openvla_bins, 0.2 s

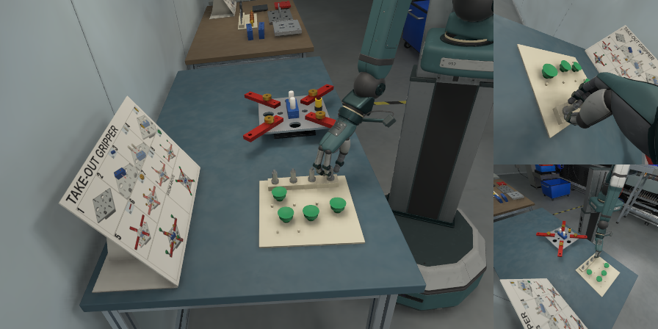R 227 16 934, 5 82 57, -86 33 -40, 18, tips 15 30 124, 24 62 125, 6 65 125. Base. Camera 642, -11 -80 -59

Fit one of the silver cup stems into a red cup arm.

128 128 128 128 128 128 32 128 129 128 128 126 128 128 127 129 128 128 128
